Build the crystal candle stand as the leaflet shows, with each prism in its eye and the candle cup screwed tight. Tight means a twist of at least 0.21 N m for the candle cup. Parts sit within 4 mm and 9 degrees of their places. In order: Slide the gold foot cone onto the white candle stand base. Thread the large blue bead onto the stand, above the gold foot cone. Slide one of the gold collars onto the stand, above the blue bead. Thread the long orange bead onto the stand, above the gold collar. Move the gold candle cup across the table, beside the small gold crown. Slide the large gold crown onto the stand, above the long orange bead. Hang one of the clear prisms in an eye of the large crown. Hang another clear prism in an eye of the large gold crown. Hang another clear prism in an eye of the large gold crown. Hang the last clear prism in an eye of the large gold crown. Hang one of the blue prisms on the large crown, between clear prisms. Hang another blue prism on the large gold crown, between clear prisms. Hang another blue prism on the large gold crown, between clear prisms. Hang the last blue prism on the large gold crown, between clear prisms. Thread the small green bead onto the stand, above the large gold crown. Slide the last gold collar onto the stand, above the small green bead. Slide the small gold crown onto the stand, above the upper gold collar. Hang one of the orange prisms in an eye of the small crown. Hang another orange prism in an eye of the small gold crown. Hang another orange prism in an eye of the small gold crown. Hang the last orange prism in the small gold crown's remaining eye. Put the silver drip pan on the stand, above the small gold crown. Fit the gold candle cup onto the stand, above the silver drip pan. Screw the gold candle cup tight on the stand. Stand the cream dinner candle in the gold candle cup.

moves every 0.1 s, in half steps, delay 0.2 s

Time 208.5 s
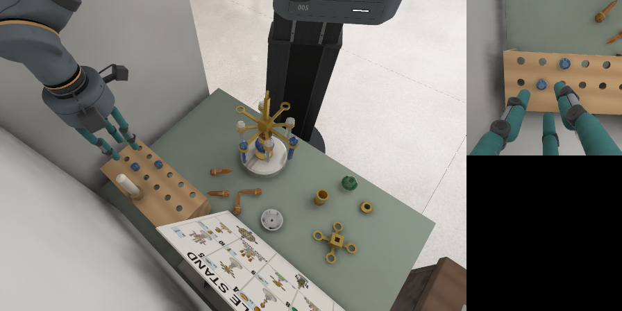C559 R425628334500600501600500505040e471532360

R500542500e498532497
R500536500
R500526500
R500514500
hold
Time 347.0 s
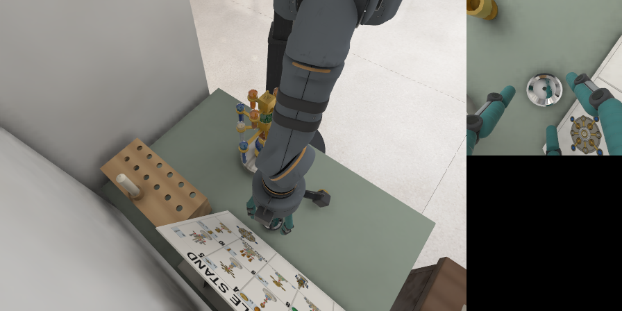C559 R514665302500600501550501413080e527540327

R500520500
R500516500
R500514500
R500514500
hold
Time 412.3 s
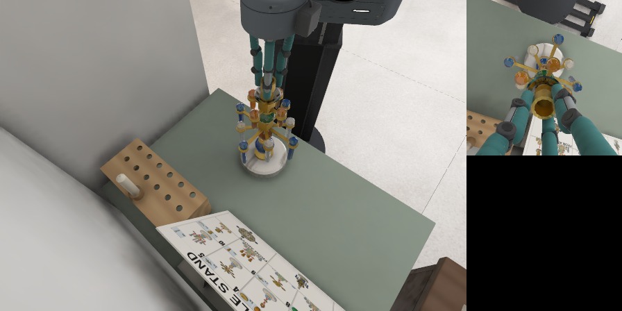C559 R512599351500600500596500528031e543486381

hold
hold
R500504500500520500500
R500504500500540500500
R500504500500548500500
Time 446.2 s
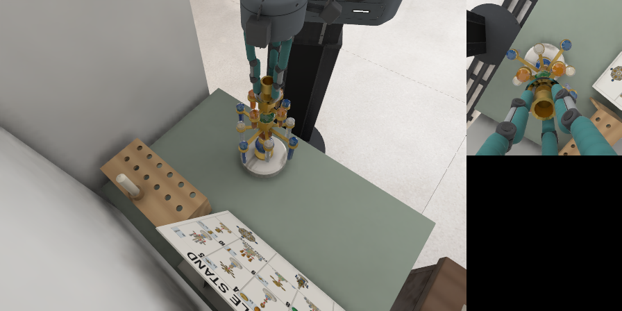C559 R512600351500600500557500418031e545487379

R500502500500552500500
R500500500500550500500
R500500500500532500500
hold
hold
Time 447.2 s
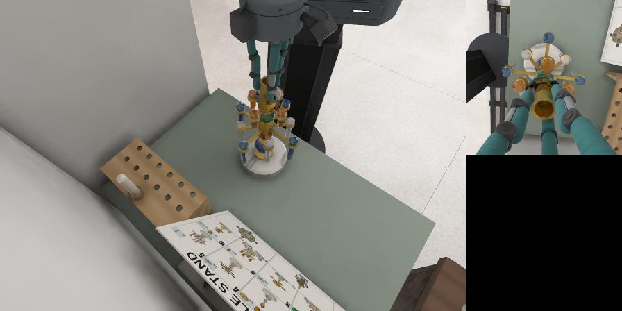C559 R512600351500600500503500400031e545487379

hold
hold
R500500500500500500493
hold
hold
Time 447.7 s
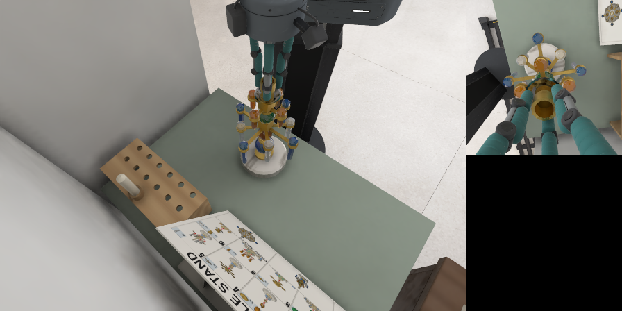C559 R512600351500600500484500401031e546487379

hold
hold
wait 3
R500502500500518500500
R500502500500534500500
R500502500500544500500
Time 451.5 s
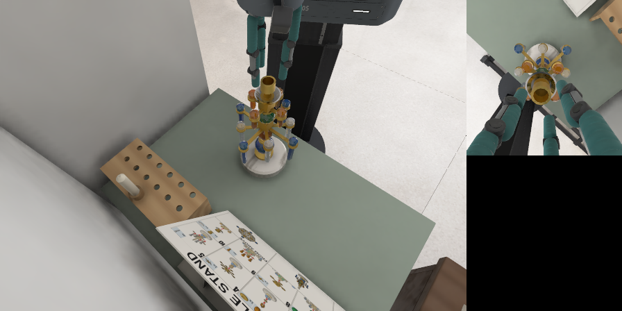C559 R509589349500600500434500425048e549486382

R448496479500466500500
R445496477500466500500
R444498475500466500500
R440502473498466501500
R437506472498466501500
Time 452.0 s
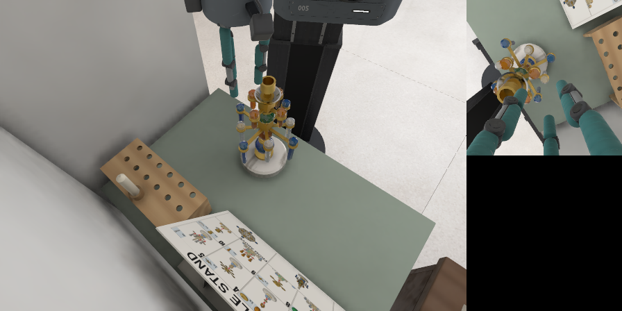C559 R495588343500600501460501408048e537488376

R434510471498466501500e448522470
R431514469498466501500
R427518466498466501500
R421520468498466501500
R419520469498466501500
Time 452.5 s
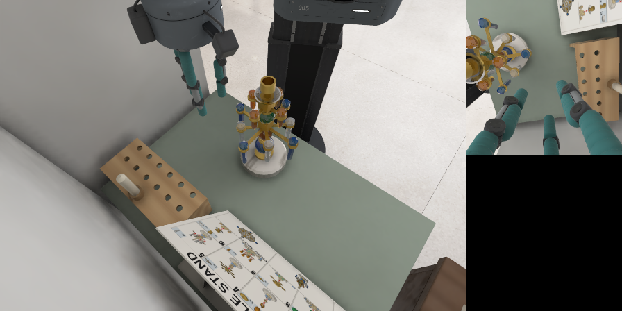C559 R477591335500600501491501400048e520495367

R421520468498466501500
R421520465498464501500
R421522465497464502500
R420522466497466502500
R420520466498466501500
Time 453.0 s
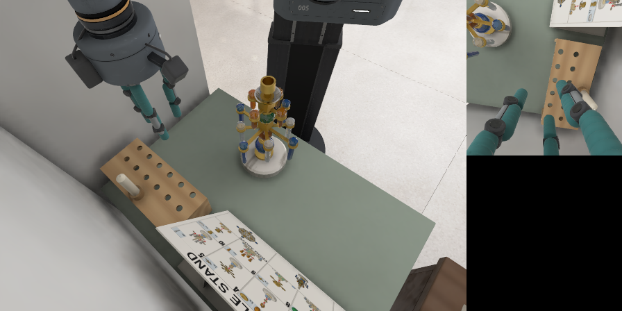C559 R456597326501600501524501403048e500505359

R422522467498466501500
R425528467497470502500
R438536474497476502500
R453542479498484501500
R469542483498492501500
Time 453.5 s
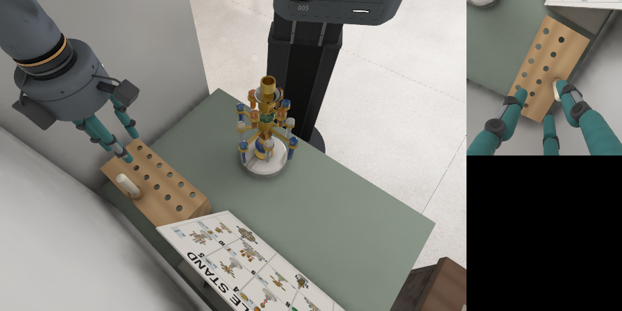C559 R436604318501600501551500414048e481521354

R480542486
R487540489
R489538490
R491532493498500501500
R492524495
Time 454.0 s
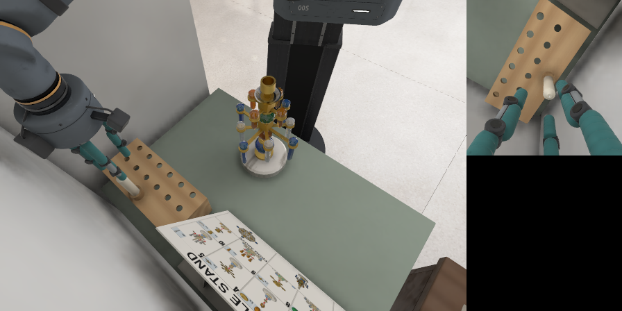C559 R431616315500600501554500416048e475532352

R495512499
R497504499
hold
hold
R497506499
R495512499
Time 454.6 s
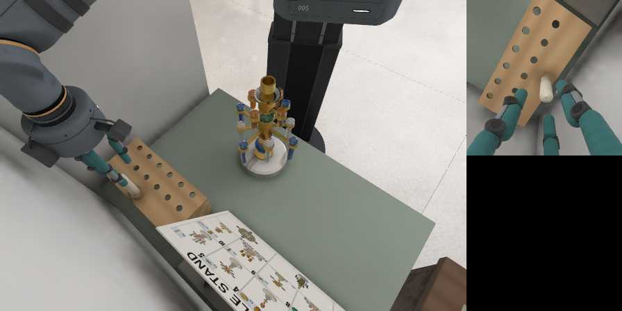C559 R430619314500600500554500416048e474534351

R492516498
R492518498
R495520499
R497524499
R499526498
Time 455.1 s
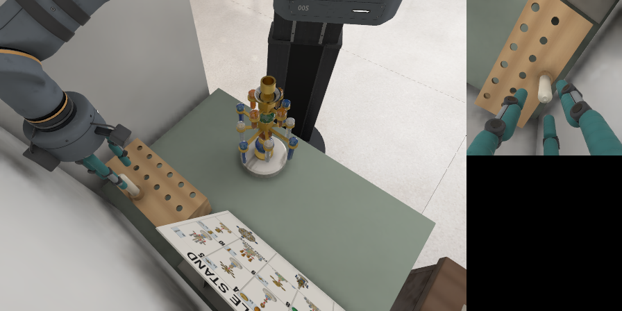C559 R428623314500600500554500416048e473538351

R499526498
R500526500
R500524500
R500524500
R500524500
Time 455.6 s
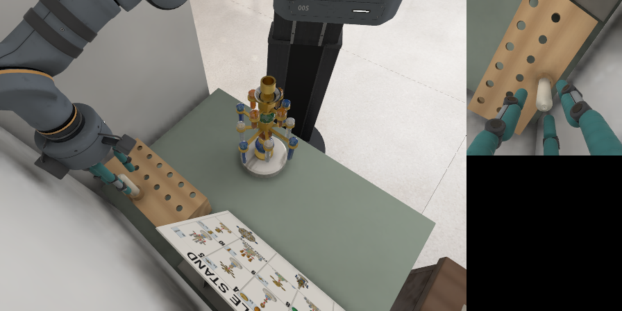C559 R428629314500600500554500416048e472542350

R500524500
R500522500
R499520498
R501516497
R502510499
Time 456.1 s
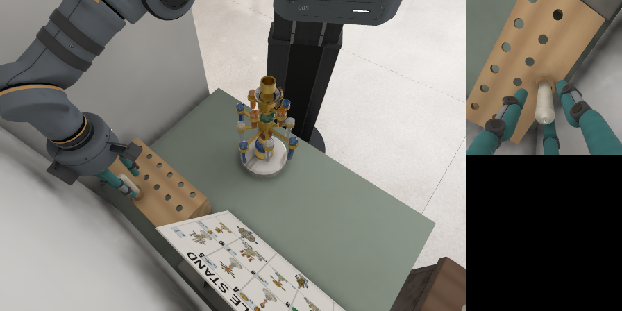C559 R428636314500600500554500416048e472546350

R500504500
hold
hold
R500500500500500500470
hold
hold
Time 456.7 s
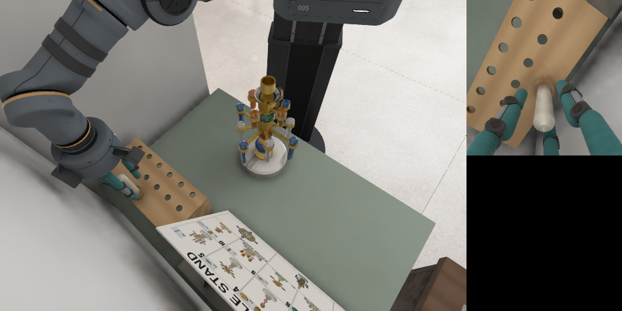C559 R428638314500600500554500416048e472547350

hold
hold
hold
hold
hold
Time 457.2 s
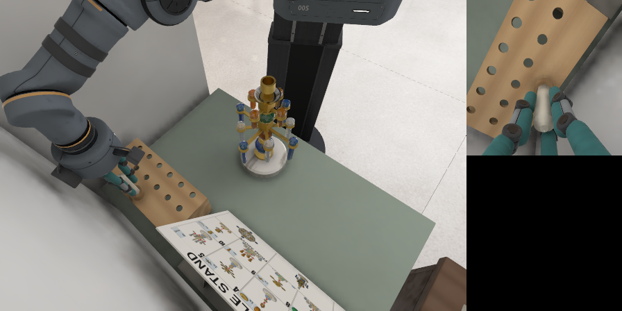C559 R428638314500600500554500416021e472547350

R500500500500500500497
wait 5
R500492500
R500482500
R500476500
R500472500
R500470500
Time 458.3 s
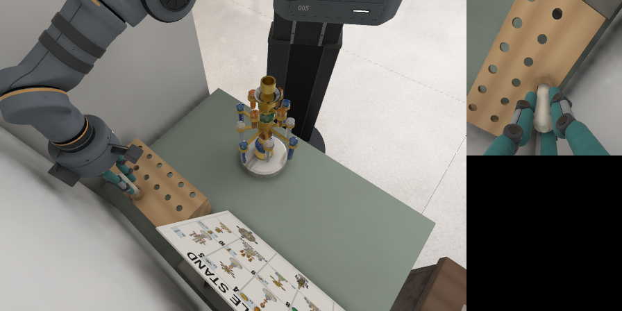C559 R428635314500600500554500416020e472544350

R500470500
R501472502
R500472500
R500474500
R500478500
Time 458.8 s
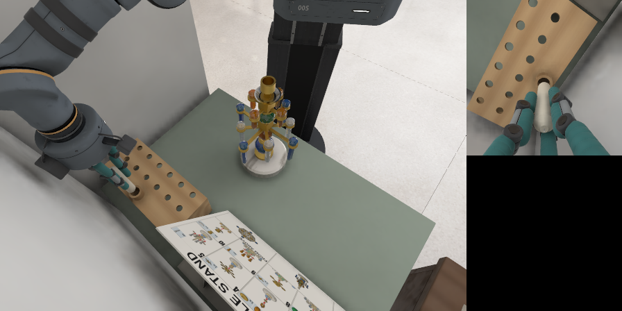C559 R428627314500600500554500416020e472540351

R501490502
hold
R500500500
hold
R500498500
R504490502
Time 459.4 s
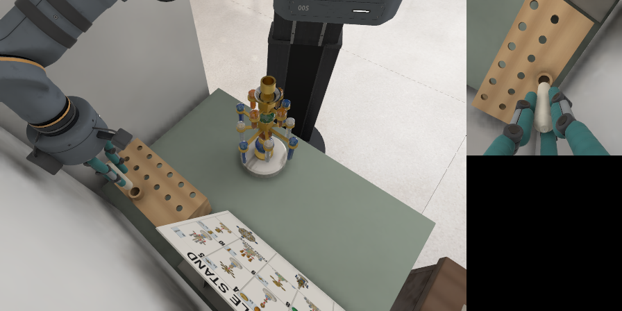C559 R428624314500600500554500416020e472538351

R509478504
R518458508
R526442513
R532430516
R536424518
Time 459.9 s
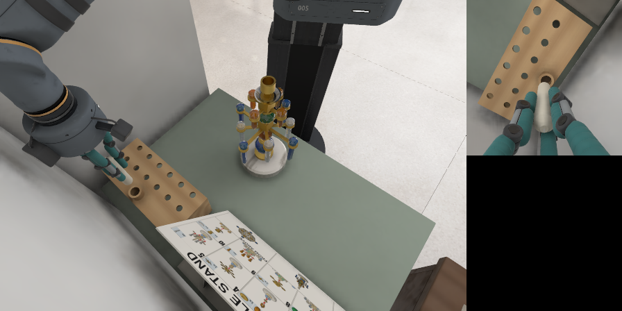C559 R431616315500600500554500416020e476529352

R541426522502498499500e547438517
R549430524502496499500
R563438528502494499500
R573446534502492499500
R580452537502492499500
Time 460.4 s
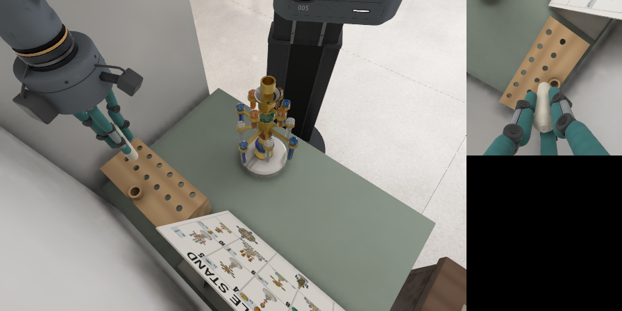C559 R444597321499600499556500417020e490511357

R582458537503492498500
R582460537503490498500
R582460537503490498500
R581460538502490496500
R580460537501490497500
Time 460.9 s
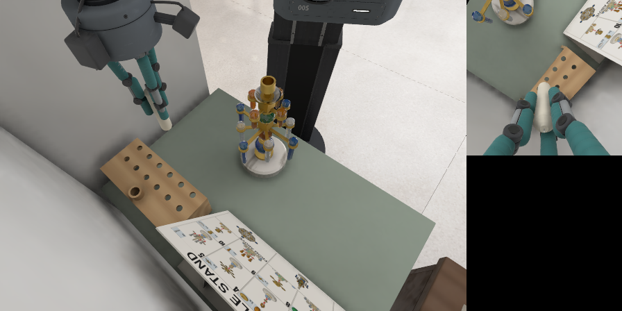C559 R465585331499600499563500422020e510495367

R579464535502490499500
R579468535503490498500
R580474534503490498500
R578480533503492498500
R578490533502494496500
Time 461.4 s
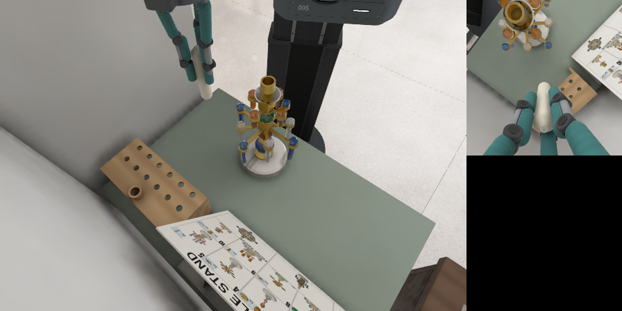C559 R486576340499600499570500429020e530487378

R576498530502494496500
R575502528502494499500
R571504526502496499500
R557508522
R539514514502498499500
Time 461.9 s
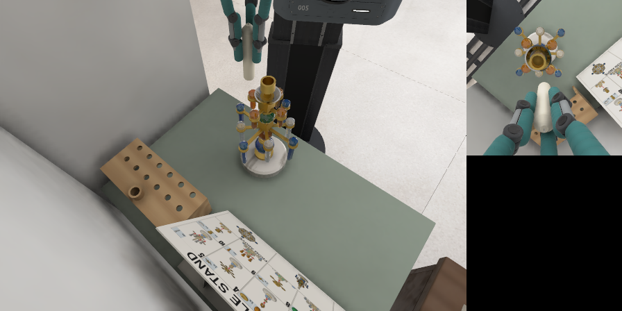C559 R506575348499600499574500432020e548485388

R521518508
R509518504
R504516502
R503514501
hold
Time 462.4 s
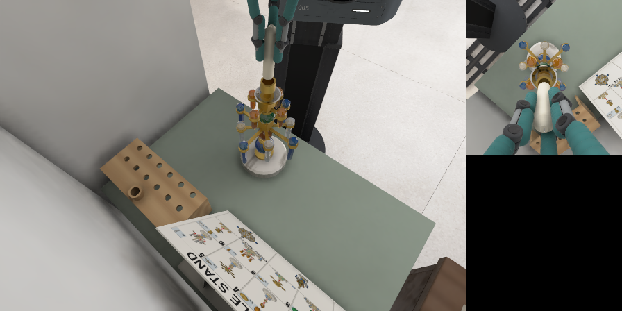C559 R512579351499600500574500433020e551485390

hold
R500500500
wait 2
R500502500
R498506501
R498508501
R498508501
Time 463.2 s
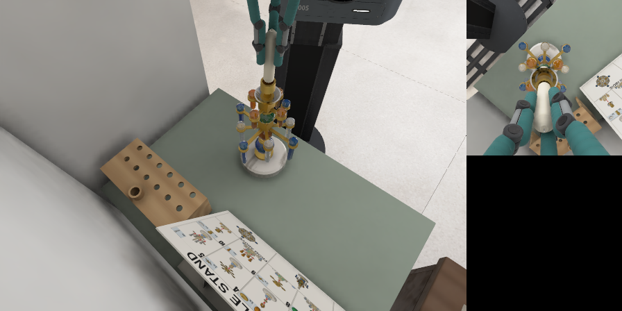C559 R512581351500600500574500433020e551485389

R500506500
R499506498
R499508498
R500508500
R500506500
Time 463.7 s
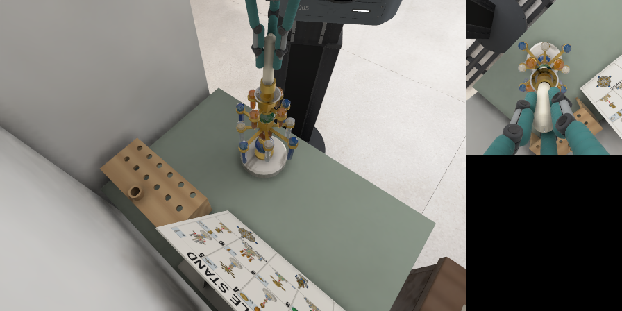C559 R512583351500600500574500433020e550485388

R500506500
hold
hold
hold
R500502500
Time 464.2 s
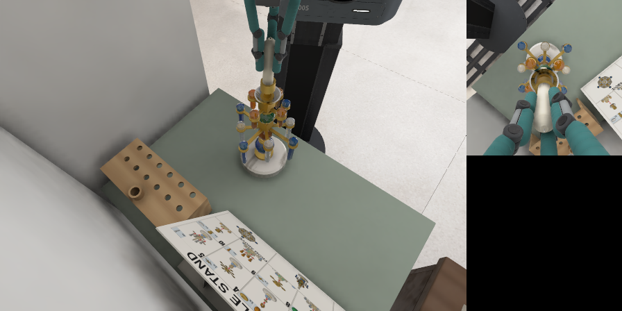C559 R512584351500600500574500433020e550485388

R500506500
R500508500
R500508500
R501508502
R501508502
R500508500
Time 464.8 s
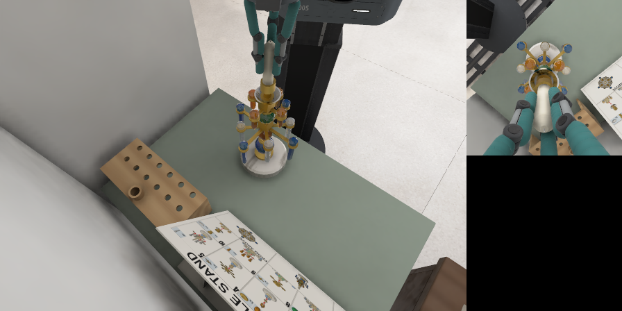C559 R512586351500600500574500433020e549485387

R500506500
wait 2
R500504500
R500506500
R500508500
hold
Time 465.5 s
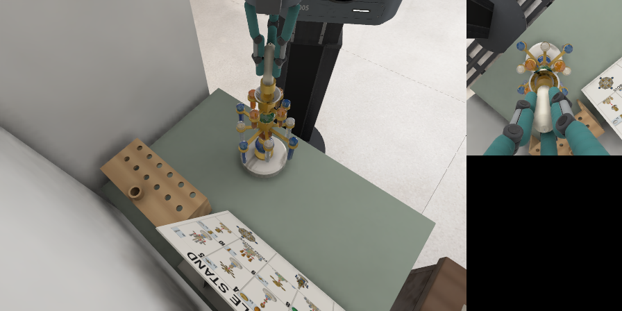C559 R512587351499600500574500433020e549485387

R500510500
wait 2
R500508500
R500506500
R500504500
R500502500
R500500500
R500498500
hold
R500498500
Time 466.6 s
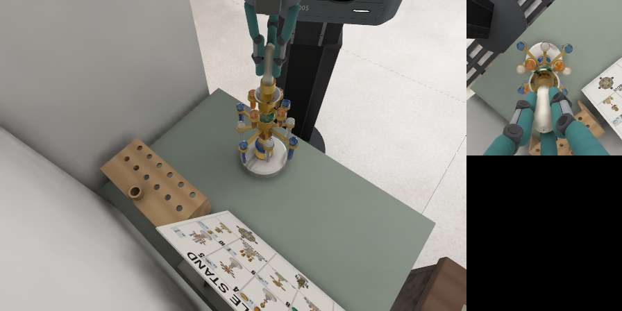C559 R512587351500600500574500433020e549485387

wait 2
R500494500500500500492
R500488500
R500484500
R500482500
R500482500
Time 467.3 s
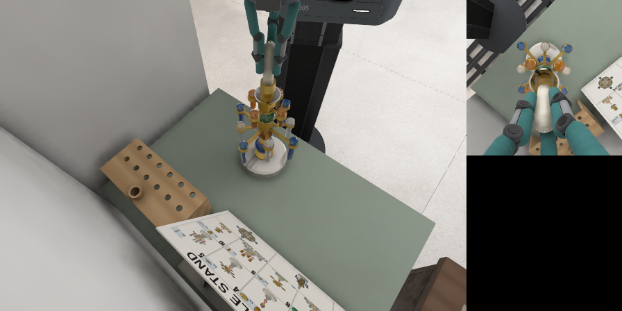C559 R512585351500600500574500433020e550485388

R500482500502500499504
R500484500
R500486500
hold
R500498500
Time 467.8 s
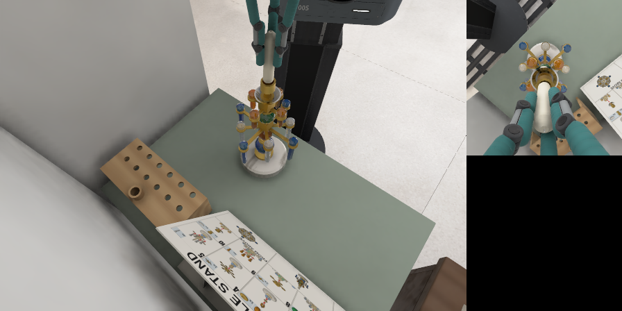C559 R512580351500600500574500433020e551485389

hold
hold
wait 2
R500504500
R501506497
R501508497
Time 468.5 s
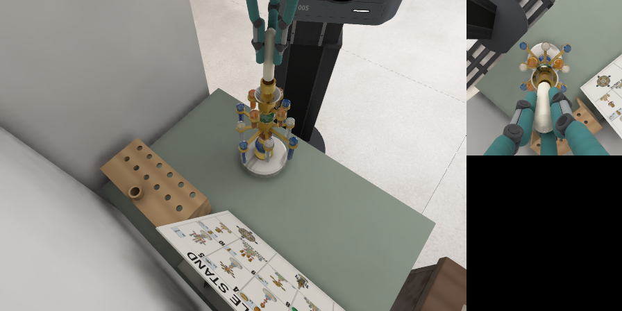C559 R512580351500600500574500433020e550485389

R502508499
R500510500
R500510500
R500508500
R500506500498500501500
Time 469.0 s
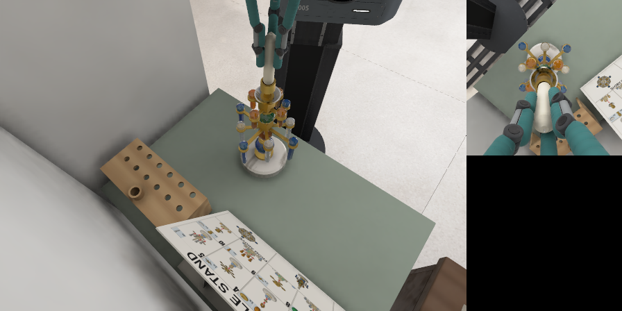C559 R512582350500600500574500433020e550485388

hold
hold
hold
hold
R500504500
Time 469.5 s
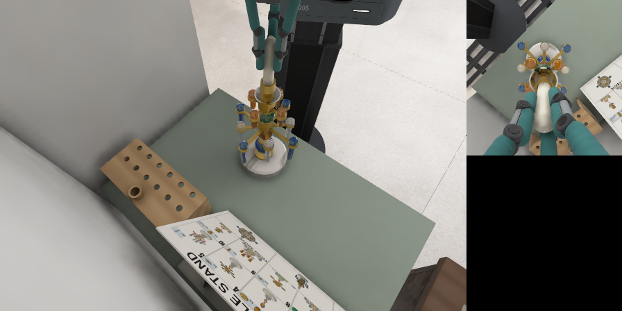C559 R512583350500600500574500433020e550485388

R500506500
R500508500
R500508500
R501508502
R500506500
R500506500
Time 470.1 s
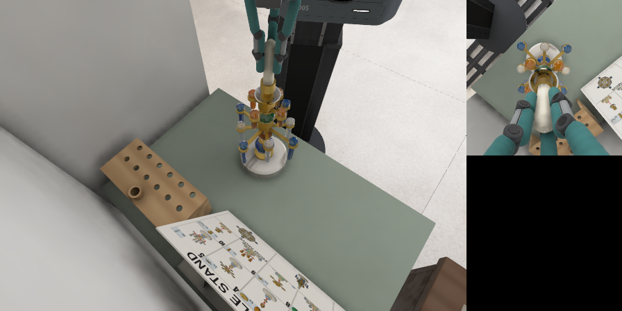C559 R512585350500600500574500433020e549485388

R500508500
hold
hold
hold
R500502500
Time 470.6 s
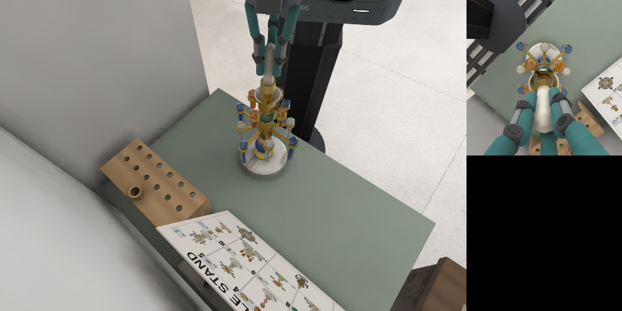C559 R512587350500600500574500433020e549485387

R500504500
R500504500
R500506500
R500508500
R500510500
R500512500
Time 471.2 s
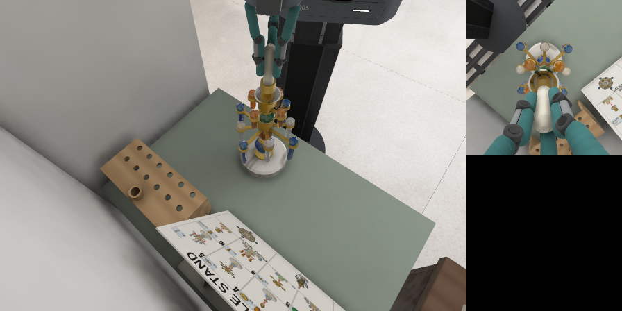C559 R512587351499600500574500433020e549485387

R500514500
hold
R500516500
hold
hold
R500510500
R500504500
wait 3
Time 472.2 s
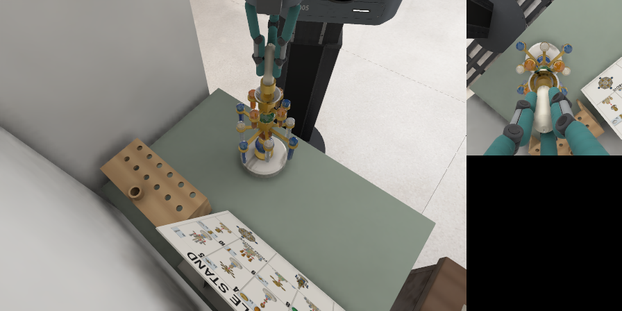C559 R512587350499600500574500433020e549485387

R500504500502500499540
hold
hold
hold
hold
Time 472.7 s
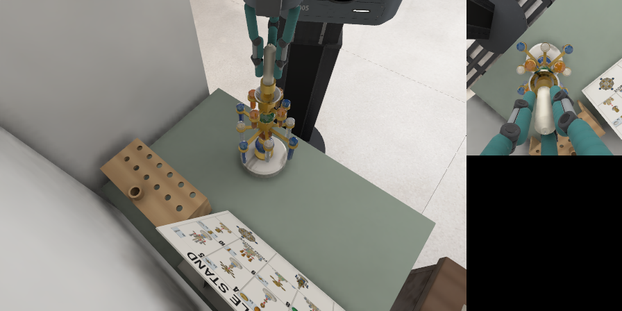C559 R512588350500600500574500433032e548485387

hold
hold
R500500500
hold
hold
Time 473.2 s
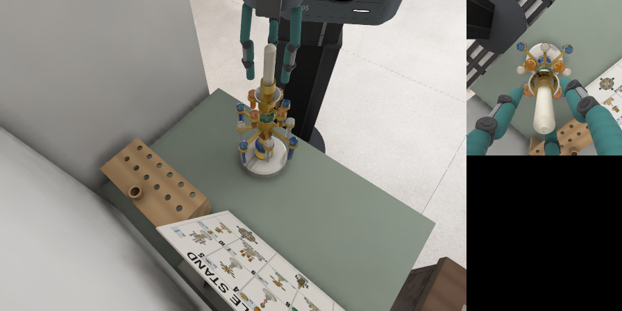C559 R512588351500600500574500433060e548485387

R500498500
R500490500
R500482500
R500470500
R500458500
R499452498
R498454501
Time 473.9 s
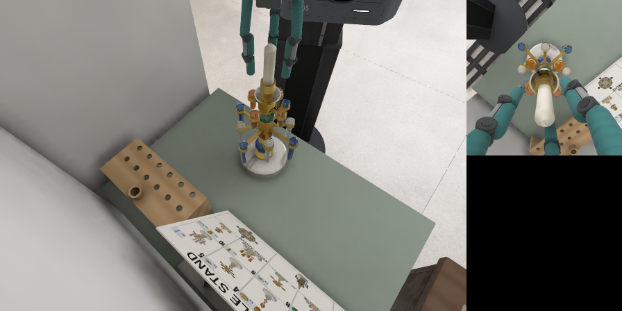C559 R512582351500600500574500433060e550485389

R498454501
R500456500
R500464500
R500476500
hold
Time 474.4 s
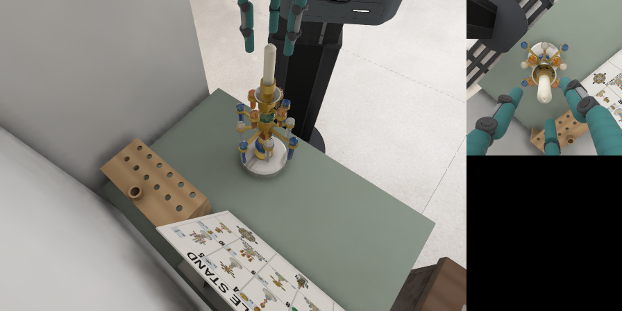C559 R512570351500600500574500433060e552485392

R500498500
R500500500
hold
R502500499
R508500493499504503500
R514500485500508504500
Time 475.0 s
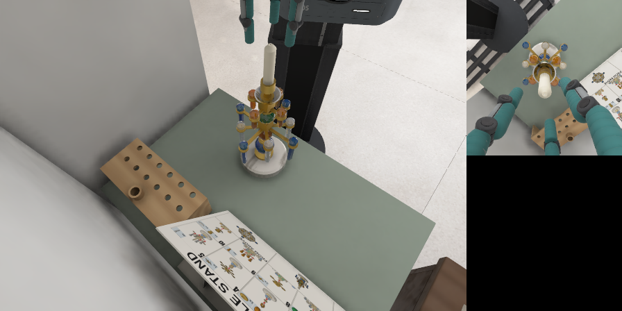C559 R512568351500600500574500433060e552485392

R528498472502516508500
R538496459503522512540
R548496448505528516540
R553498443506532518540
R553504443504532519540
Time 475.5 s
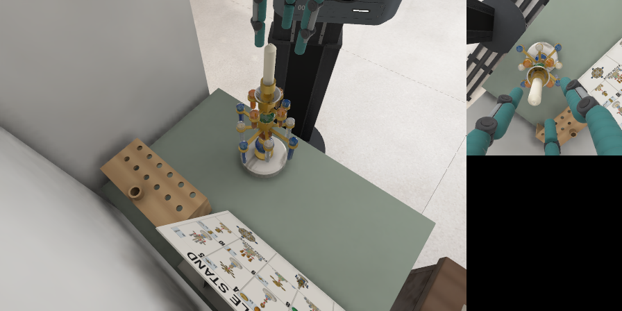C559 R518567344493600503564507423062e556485389

R551510445503532517540
R550520447503532517540
R548530448503532517538
R546542448503532517500
R544550449503532517500
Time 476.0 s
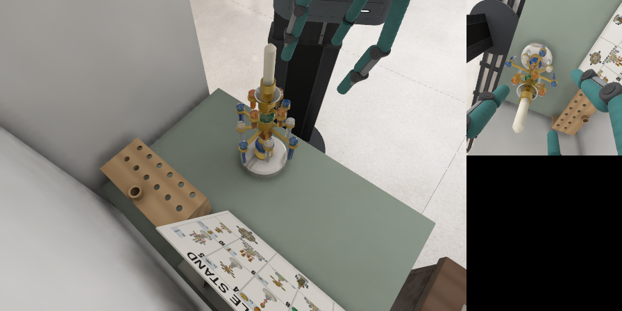C559 R532570329479597513536520409104e562487374

R542554450503532517500
R541554451503530517500
R538550454502528515500
R534544459503526512500
R524532470501518509500
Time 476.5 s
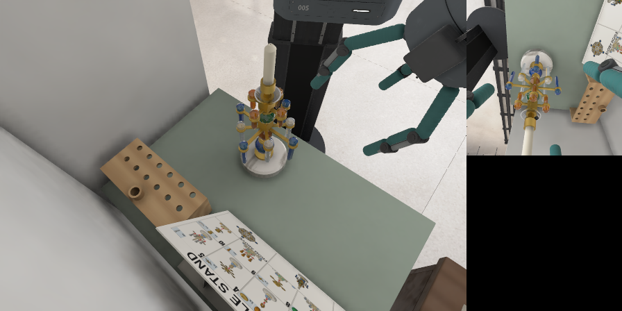C559 R544583315468592525504528404128e569499351

R513522483500512504500
R506508494
R501502497498500501500
R500500500
hold
